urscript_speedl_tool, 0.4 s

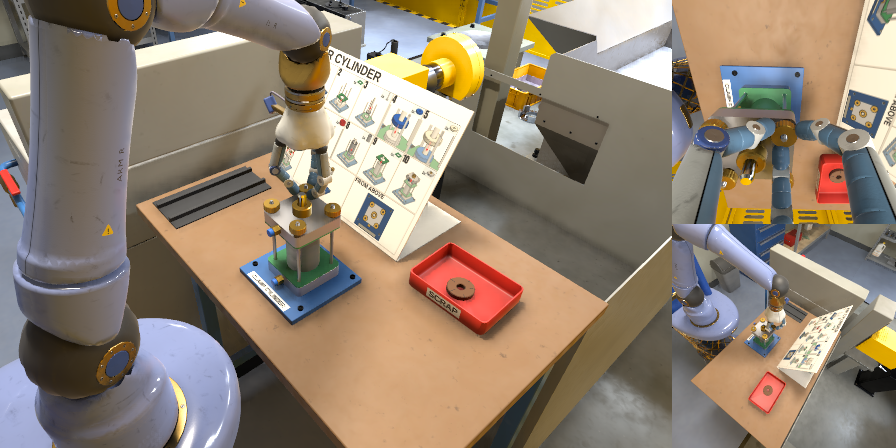R -38 482 685, 0 100 -1, 98 0 20, 22, tips 0 -18 146, 14 13 145, -18 6 145. Base. Camera 646, 2 64 77, 100 -3 0

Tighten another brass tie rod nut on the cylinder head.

speedl(in_tool([0.000, 0.000, 0.000, 0.00, 0.00, 0.00]), a=5)
rq_move(206)
set_thumb([0.000, -0.026, 0.006])
set_index([0.030, 0.008, 0.009])
set_middle([-0.025, 0.016, 0.007])
set_base([0.000, 0.000, 0.000])
